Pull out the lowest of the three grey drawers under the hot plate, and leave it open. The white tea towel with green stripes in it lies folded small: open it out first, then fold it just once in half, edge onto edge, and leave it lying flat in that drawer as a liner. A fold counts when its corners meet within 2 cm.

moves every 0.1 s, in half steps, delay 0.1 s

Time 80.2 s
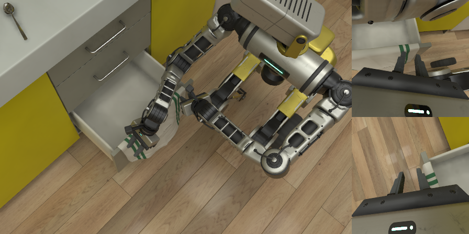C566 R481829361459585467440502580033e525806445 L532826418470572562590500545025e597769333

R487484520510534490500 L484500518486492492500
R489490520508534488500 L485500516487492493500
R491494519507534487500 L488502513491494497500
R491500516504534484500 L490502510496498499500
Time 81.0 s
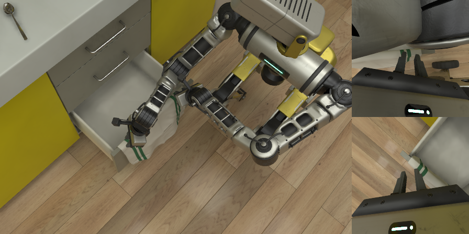C566 R476827369468595494487502599022e522801434 L527827424470580552587500550022e588765342

R494510516501532482500e486484495 L493510510
R492510517502532483500e488486492 L495510512
R492510517501532484500e494488489 L495510509
R495510514501530484500 L495510509
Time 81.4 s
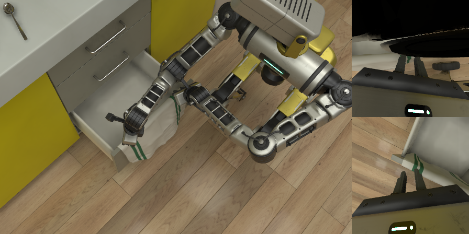C566 R475830373480598501511501599022e520798432 L525829427470580552587500550022e587766345

R497506509501520490500
hold
hold
hold
R497500500e486492512
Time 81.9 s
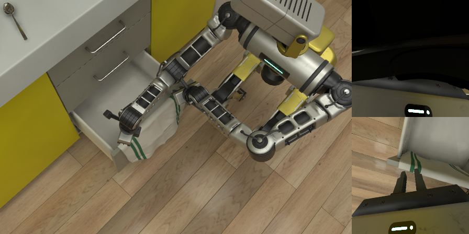C566 R474831374487599504523499597022e519796430 L525830427470580552587500550022e586767346

Re471484522
Re467478527
Re468476525
Re470474524
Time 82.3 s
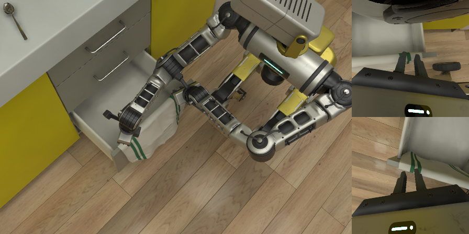C566 R474831374486599504523499597022e513792435 L525830427470580552587500550022e586767346

Re471474522
hold
R500500500e492490506
hold
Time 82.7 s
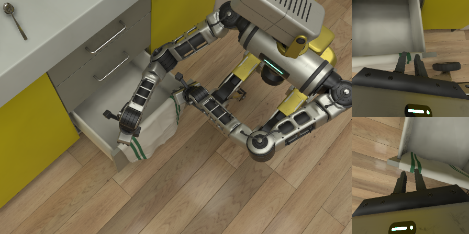C566 R474831375486599504523499597022e509789438 L525830427470580552587500550022e586767346

hold
hold
R496516496500500500503 L496516499488500495503
R490534490499500499505 L491532495478500488505
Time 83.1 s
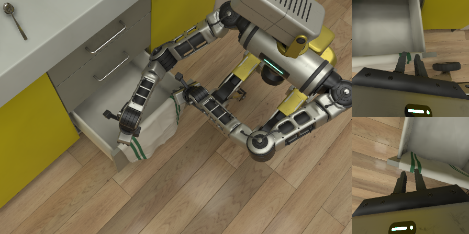C566 R474831374486599504523499597022e509788438 L525831427471581551587500550022e586767346

R491538489 L491534495478500488500
R494530492499500501500 L494530497484500491500
R497524497 L496526502
R499522499 L497522503
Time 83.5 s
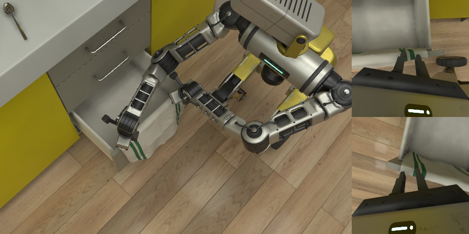C566 R472839373487599503523500597027e510789436 L523838427478589540587500550027e582767355

R500514500
L499504501
hold
hold
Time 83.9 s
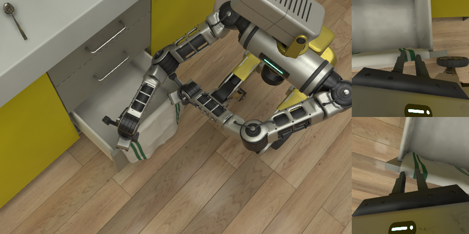C566 R472841373486599503523500597027e511790436 L523840427477589540587500550027e582768355

hold
R500502500
R499506499 L500502500
R499508499
R499508501500500500490 L499504501500500500490
